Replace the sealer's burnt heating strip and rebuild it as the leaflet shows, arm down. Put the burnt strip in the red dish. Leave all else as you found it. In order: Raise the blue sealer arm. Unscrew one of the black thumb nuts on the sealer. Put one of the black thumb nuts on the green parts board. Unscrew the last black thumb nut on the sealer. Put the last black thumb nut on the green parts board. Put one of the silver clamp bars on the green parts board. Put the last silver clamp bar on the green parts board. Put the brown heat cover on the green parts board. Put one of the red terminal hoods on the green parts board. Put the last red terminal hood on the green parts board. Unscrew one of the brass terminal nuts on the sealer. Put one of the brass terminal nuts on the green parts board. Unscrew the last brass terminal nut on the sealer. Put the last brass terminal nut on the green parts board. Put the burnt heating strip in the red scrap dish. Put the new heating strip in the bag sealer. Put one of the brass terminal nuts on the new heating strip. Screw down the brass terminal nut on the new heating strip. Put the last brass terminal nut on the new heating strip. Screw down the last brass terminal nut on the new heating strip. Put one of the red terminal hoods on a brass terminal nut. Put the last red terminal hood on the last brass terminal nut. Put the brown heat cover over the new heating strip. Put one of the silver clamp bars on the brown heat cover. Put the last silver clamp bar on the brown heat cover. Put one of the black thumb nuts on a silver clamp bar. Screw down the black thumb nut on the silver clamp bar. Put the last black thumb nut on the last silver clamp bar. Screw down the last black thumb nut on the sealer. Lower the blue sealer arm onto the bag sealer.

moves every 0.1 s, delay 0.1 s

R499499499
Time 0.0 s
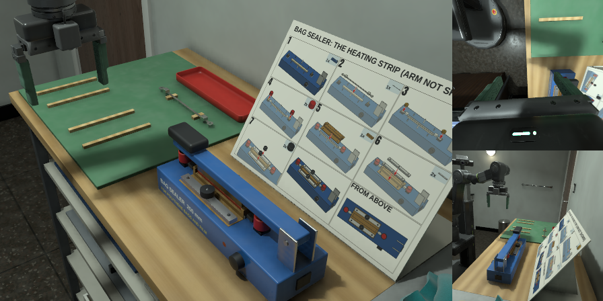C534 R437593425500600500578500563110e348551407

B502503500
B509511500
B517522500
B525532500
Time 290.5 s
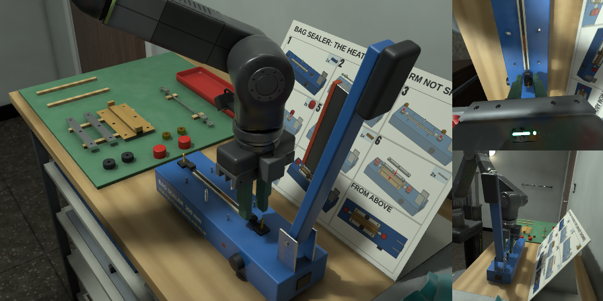C534 R512628390500600500580500559022e434517394

R499502500
hold
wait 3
R498499500
R498499501
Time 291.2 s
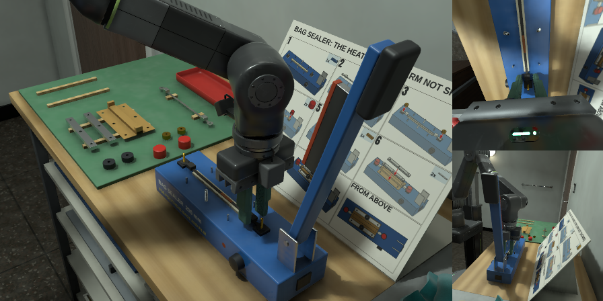C534 R511628390500600500580500559022e435517394

hold
hold
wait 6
R499501500
hold
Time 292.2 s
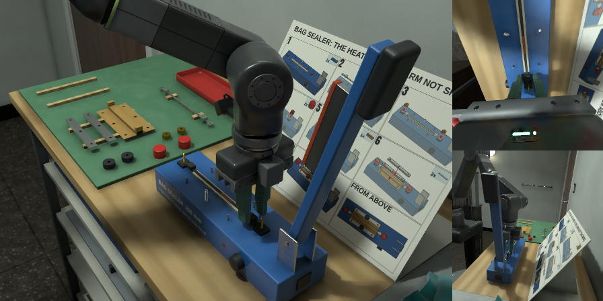C534 R511628390500600500580500559022e435517394

R498502499
hold
R499502500
R499501500499500500478
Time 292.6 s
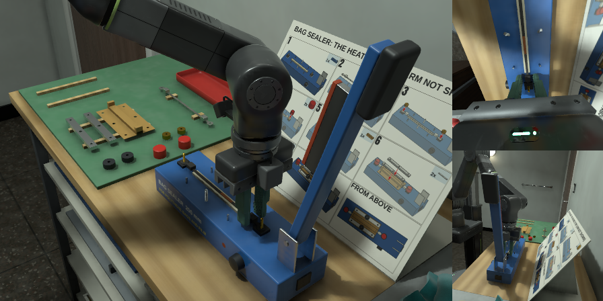C534 R511629390500600500580500559022e435518394

hold
hold
hold
R499500500
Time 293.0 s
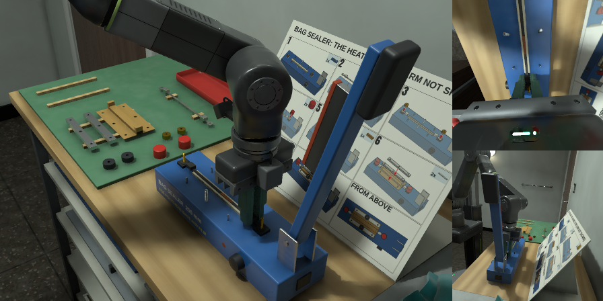C534 R511630390500600499580501559010e435518394

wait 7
R499498499
R499497499
R499496500
R499496500
R499496500
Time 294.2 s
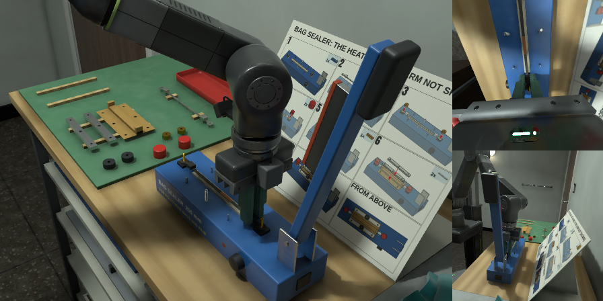C534 R511629390500600499580501559010e435517394

R499496500
R499496500
R499497500
R499498500
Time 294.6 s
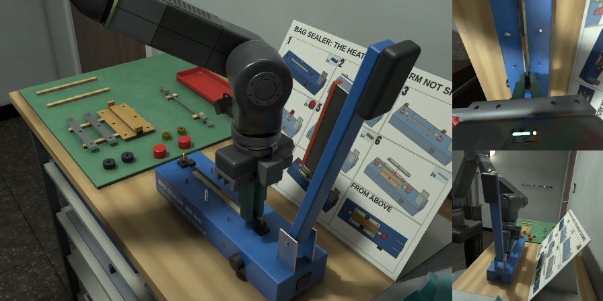C534 R511628390500600499580501559010e434517394

hold
hold
R499496500
R499494500
R499493500
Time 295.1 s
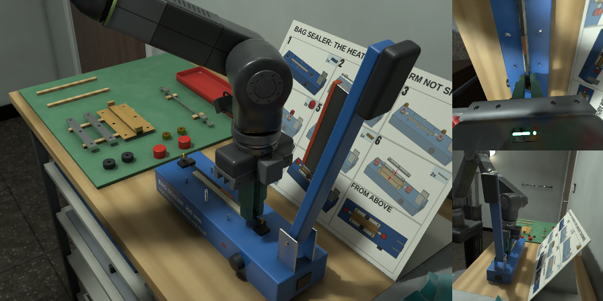C534 R511627390500600499580501559010e434516394

R499494500
R499493500
R499492500
R499488499
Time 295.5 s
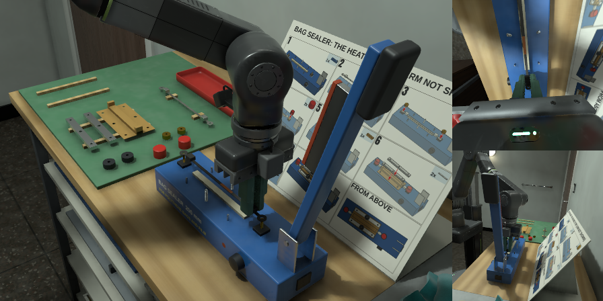C534 R511624390500600499580501559010e432515394

R498484501
R493482510
R487484522
R480490536
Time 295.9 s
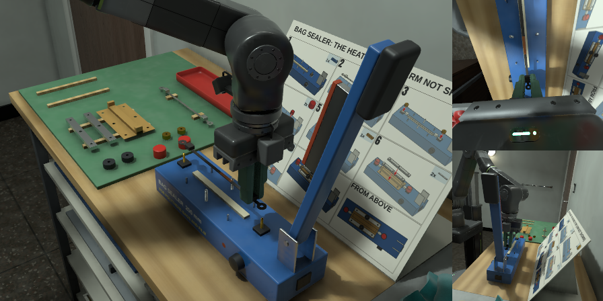C534 R509618393500600499580501559010e428512396

R476497545501500500500
R474500548
R473500547
R473500548
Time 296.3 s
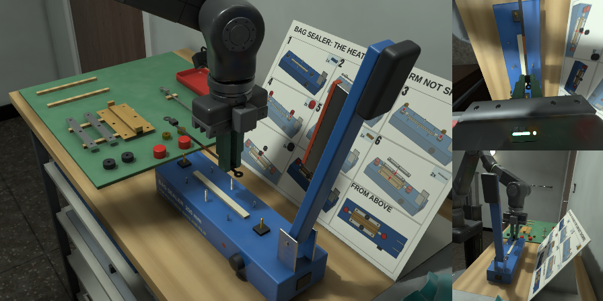C534 R500617412500600500580500559010e421508404

R473500549501501500500
R474499548
R473500547
R473500548
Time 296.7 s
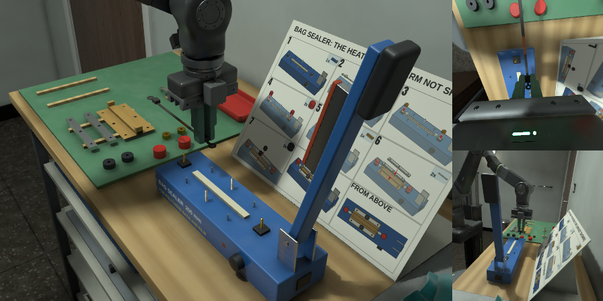C534 R489617433500600500581500559010e414505413

R474501548
R476501549
R479502550
R490503551
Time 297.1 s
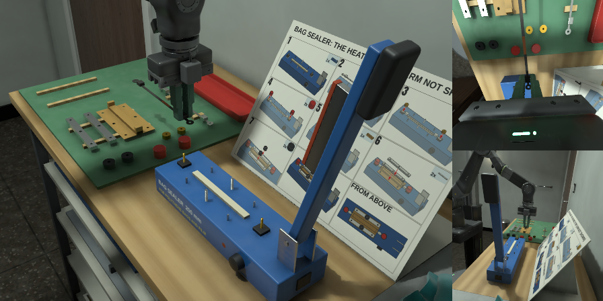C534 R479617454500600500581500559010e409506423

R502506551
R516508548501501500500
R526510544
R534511540
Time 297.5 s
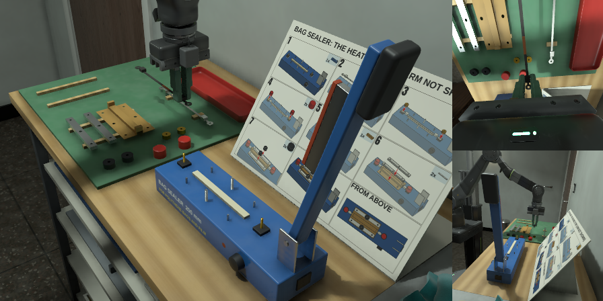C534 R482620476500600500582500558010e414517435

R538511537
R539511535
R539511534
R536511531
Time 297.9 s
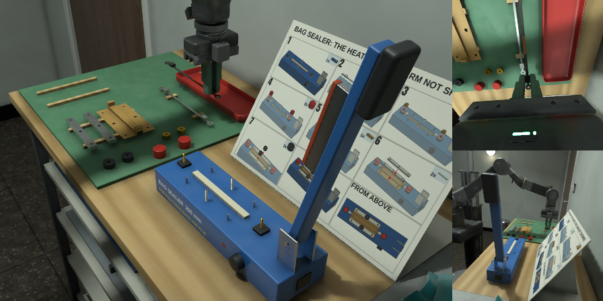C534 R498625492500600500582500558010e426538446

R531511526
R521514517
R511517508
R504517502
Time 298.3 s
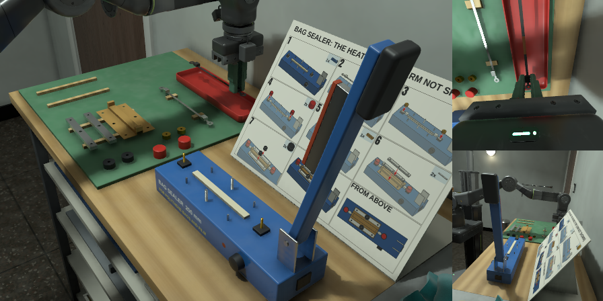C534 R509631502500600500582500558010e432559452

R501514500
R499507499
hold
hold
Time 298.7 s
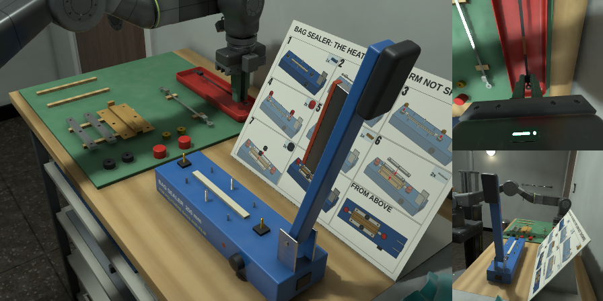C534 R510636503500600500582500558010e433561453

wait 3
R500500498
R500500497
hold
hold
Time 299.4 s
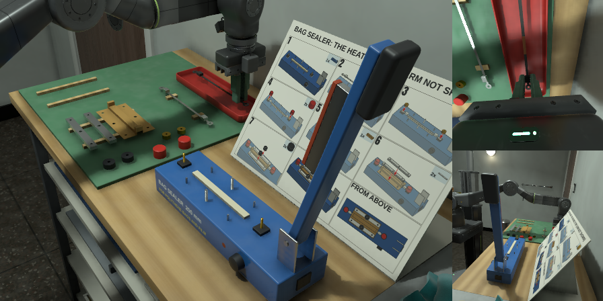C534 R510637503500600500582500558010e433561453

hold
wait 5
R500503498
R499507498
R499510498
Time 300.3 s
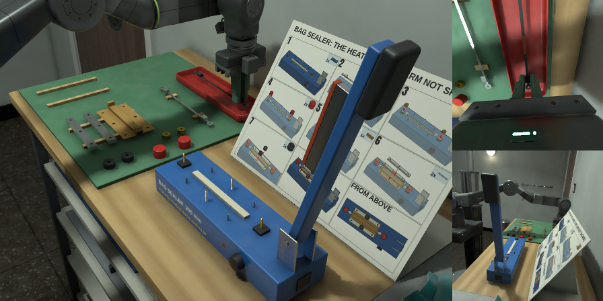C534 R510638502500600500582500558010e433561453

R499509499
R500506499
R500503498
R499501498
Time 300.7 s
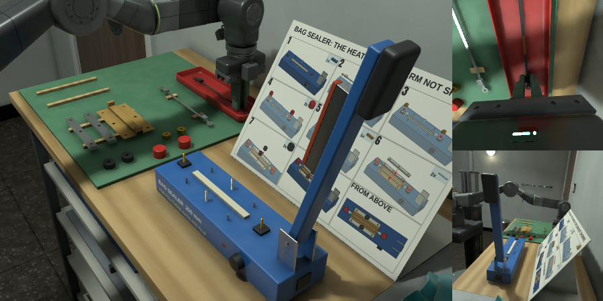C534 R510641502500600500582500558010e433563453

R499500498
hold
hold
R499500499
R499501499
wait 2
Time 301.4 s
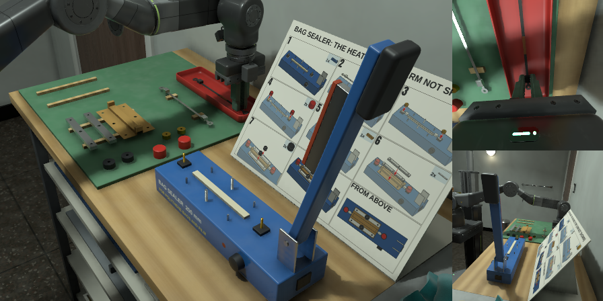C534 R510642502500600500582500558010e433563453

hold
R499501499500500500515
R499501499500500500511
hold
hold
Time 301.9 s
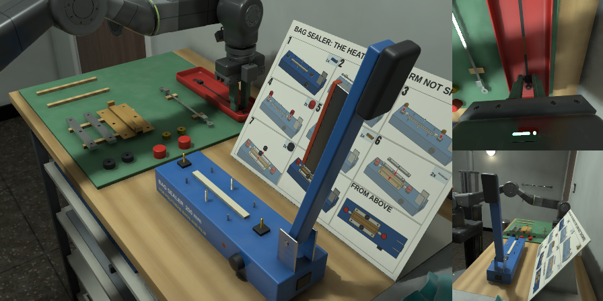C534 R510642502500600500582500558024e433563453

R500500498
hold
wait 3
R500492498
R499484498
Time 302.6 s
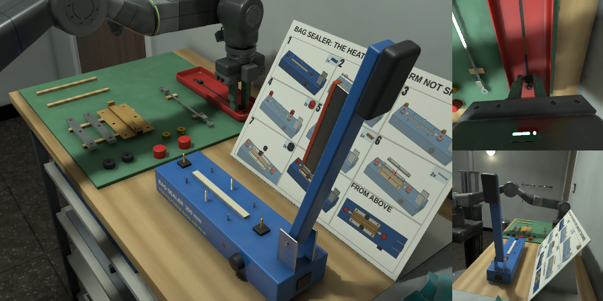C534 R510642502500600500582500558021e433563453

R499476499
R497475498
R488477492
R477481483
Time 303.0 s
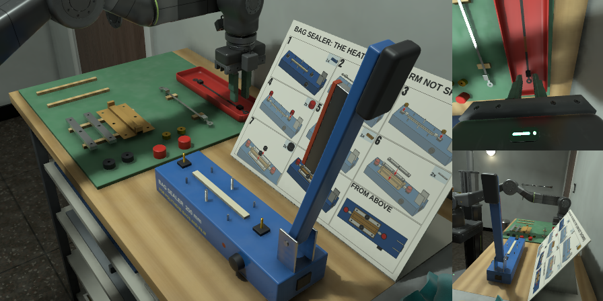C534 R509633502500600500582500558021e431554451

R466488475
R462497471
R465505474
R473511479
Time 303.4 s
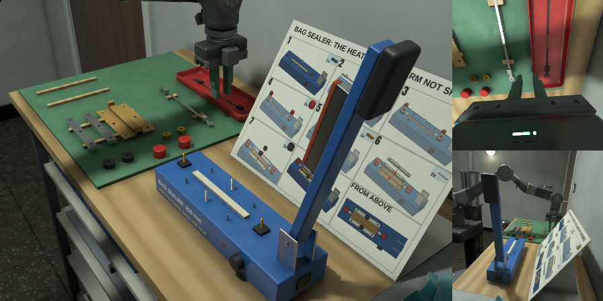C534 R495629492501600500582499558021e422532445

R484517488
R493520494
R498518498
R500513499
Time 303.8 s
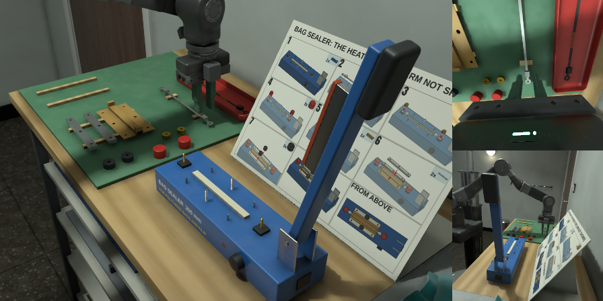C534 R489637488500600500582500558021e421532445

R500506499
hold
hold
hold
hold
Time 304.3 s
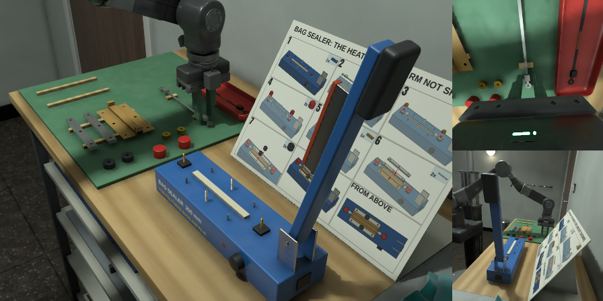C534 R490640488500600500582500558021e422533445

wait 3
R499500499500499500500
R499501499
R499501499
R499501499
R499501499
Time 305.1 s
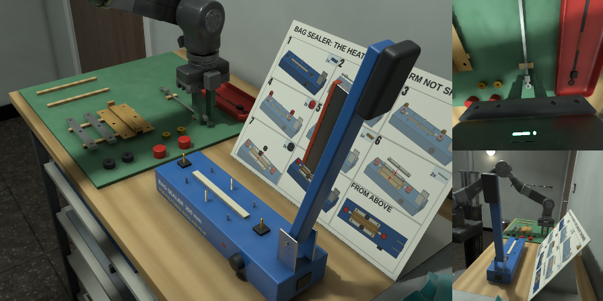C534 R489640488500600500581500559021e422533445

R499501499
R499500499500500500478
hold
hold
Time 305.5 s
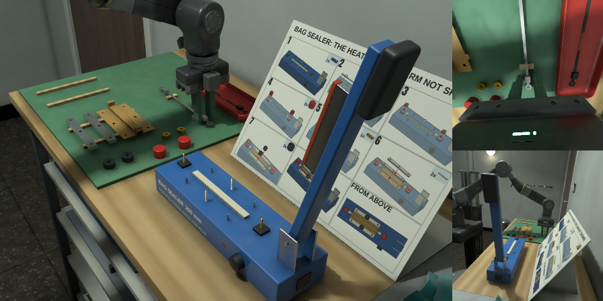C534 R489641488500600500581500559021e422533445

hold
hold
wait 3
R500495499
R500491498
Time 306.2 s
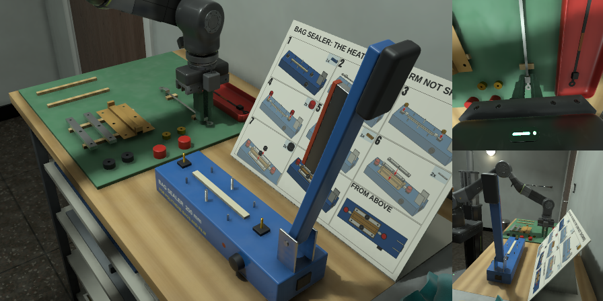C534 R489641488500600500581500559011e422533445

R499487498
R499484498
R498476498
R497469496
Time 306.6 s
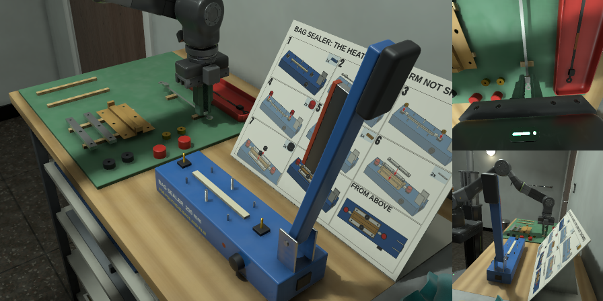C534 R489635488500600500581500559011e420529444

R491465486
R484467475
R478474463
R474484456
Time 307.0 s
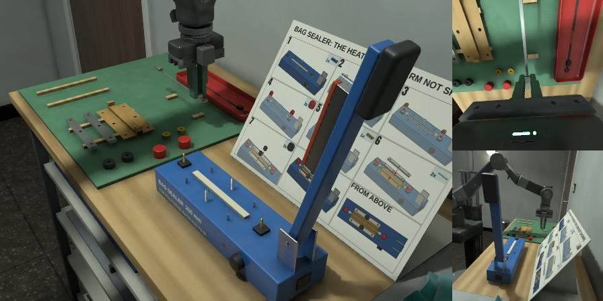C534 R484621481501600500581499559011e413516435

R478491450
R486492448
R498494447
R509496447
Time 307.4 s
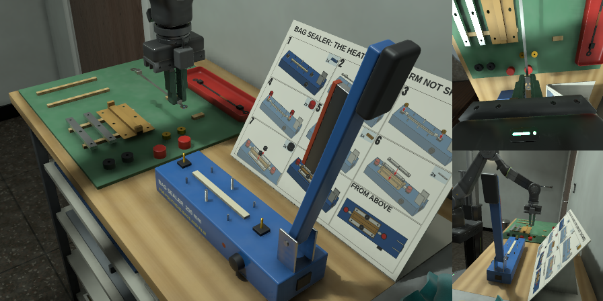C534 R476617460501600500581499559011e408505423

R519498448
R524498449500499500500
R526500450
R527500451
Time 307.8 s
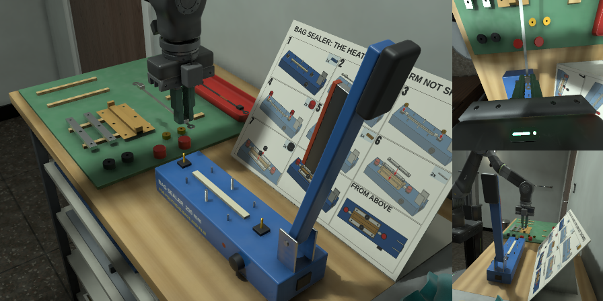C534 R484616438500600501580500559011e413504413

R528500452
R527500452
R527500451
R527500451
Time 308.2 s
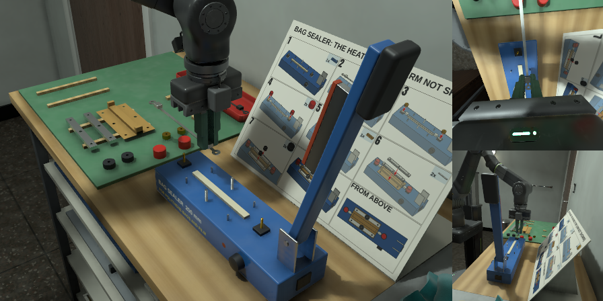C534 R496616418500600501580500559011e420507404

R526500452
R525500455
R522502460
R518504467
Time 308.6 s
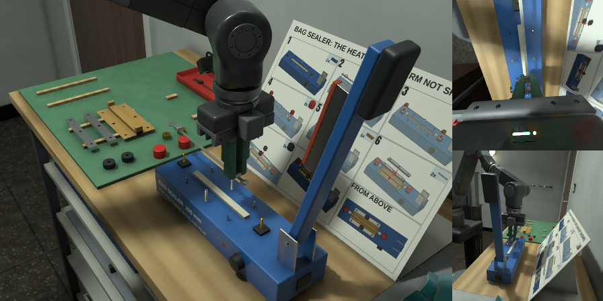C534 R507617398500600501580500559011e428511396

R511509479
R505513490
R501514497
R500511499
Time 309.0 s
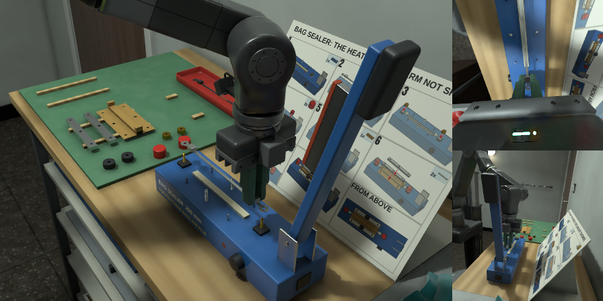C534 R512622390500600500580500559011e432515394

R499506499
hold
hold
hold
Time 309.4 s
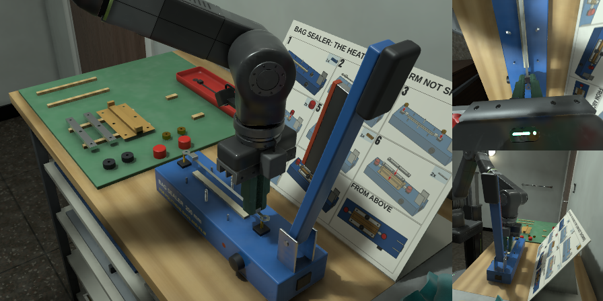C534 R512624389500600500580500559011e433516393

hold
hold
R499499501
R499499502
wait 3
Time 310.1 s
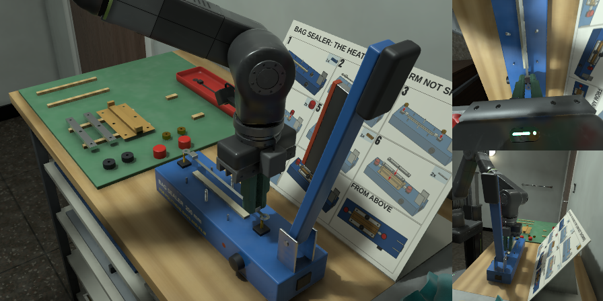C534 R512624390500600500580500559011e433516394

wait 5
R498500500
R497500500500499500500
hold
R498500500
R497500501
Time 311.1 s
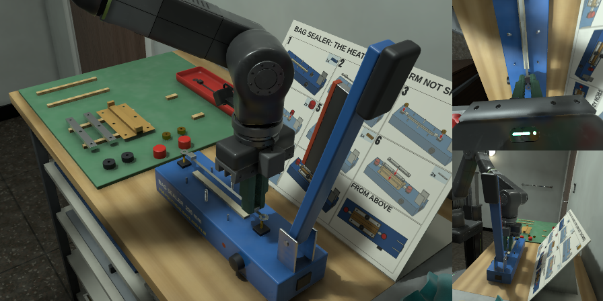C534 R511624390500600500580500560010e433516394

hold
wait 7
R499500500
hold
R499501500
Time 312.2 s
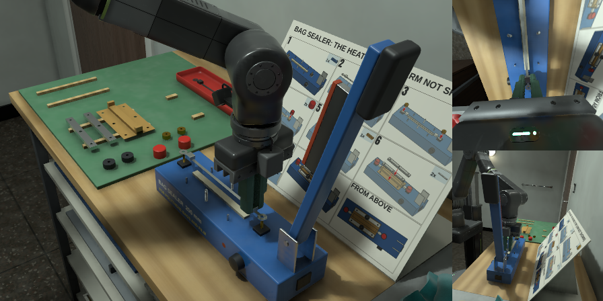C534 R511624390500600500580500560010e433515394

R499501500
R499501500
R499501500
R499501500
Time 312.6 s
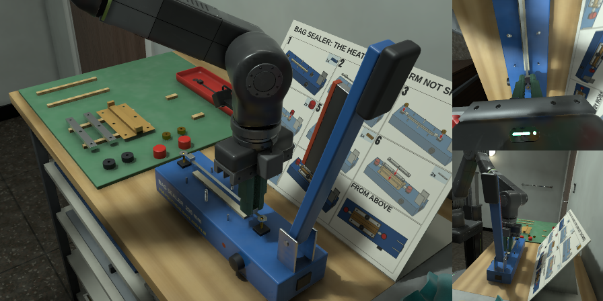C534 R511625390500600500580500560010e433516394

R499501500
R499501500
R499501499
R499501499
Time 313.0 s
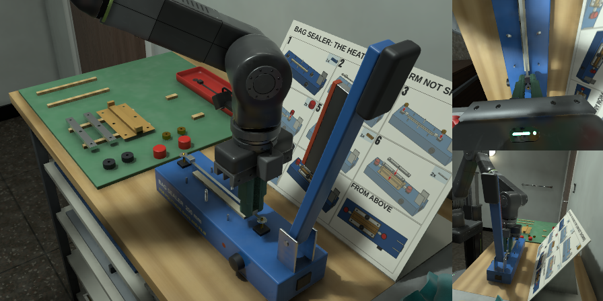C534 R511626390500600500580500560010e433516394

R499501500
hold
hold
hold
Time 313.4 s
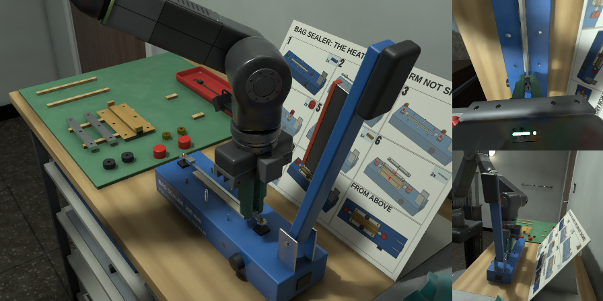C534 R511627390500600500580500560010e433516394

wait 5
R499501499
R499503499
R499504500
R499503500
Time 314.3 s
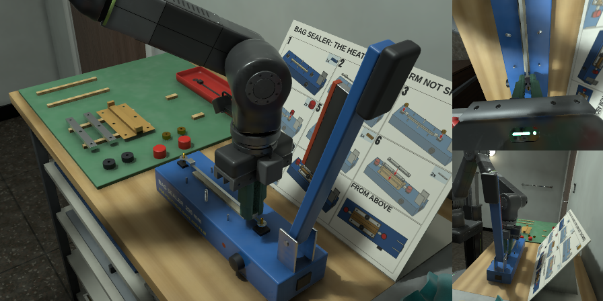C534 R511628390500600500580500560010e434517394

R499503500
R499503500
R499502500
R499501500
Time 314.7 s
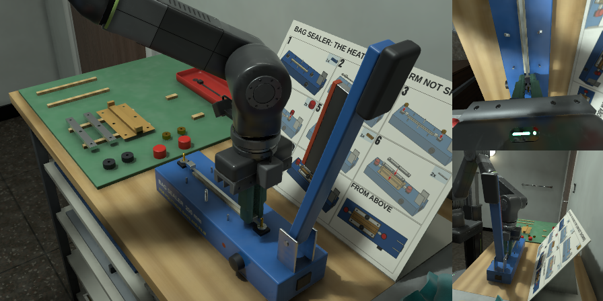C534 R511629390500600500580500560010e435517394

hold
R499500500
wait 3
R499499500499500500514
R499499500499500500511
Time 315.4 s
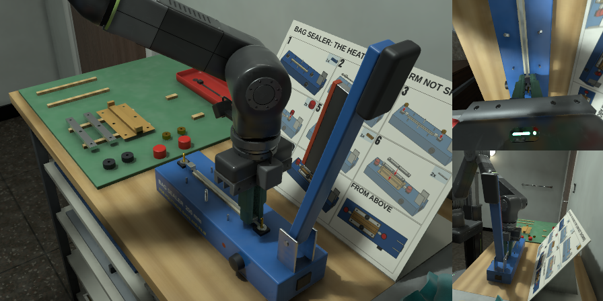C534 R511630390500600500580500560010e435518395

hold
hold
hold
hold
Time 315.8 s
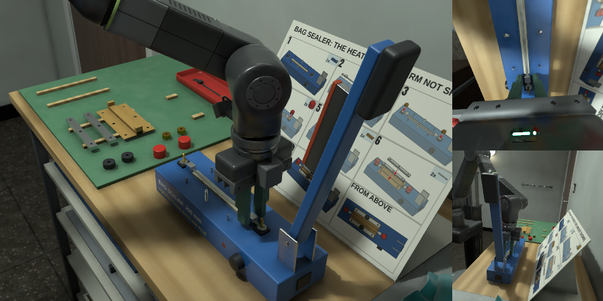C534 R511630390500600499580500560021e435518395

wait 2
R499491499
R499483499500500499507
R499480500500498499500
R499481501500495500500
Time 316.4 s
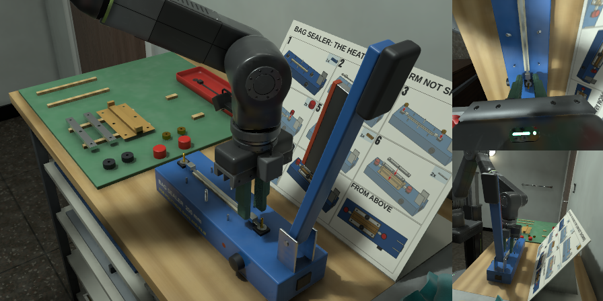C534 R511624390501600499579500561021e432515394

R498485504500491501500
R495488509500487501500
R490493520500484500500
R486496530500482500500
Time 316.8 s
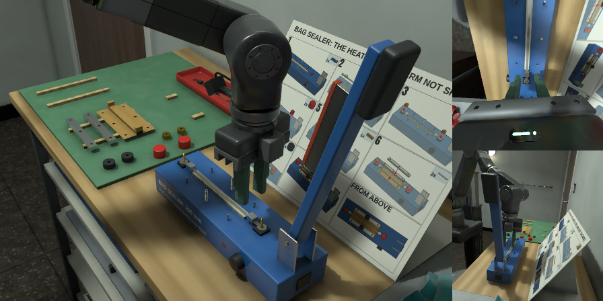C534 R509619395500600499567500574028e429513396

R484499537500481500500
R483500540500481500500
R482500542500481500500
R481500542500482500500
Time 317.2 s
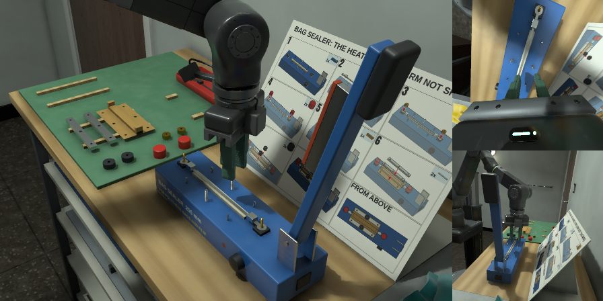C534 R503619412500600499544501590028e425510404

R482499541500482500500
R483499540501482500500
R483499540501482500500
R482500541500481500500
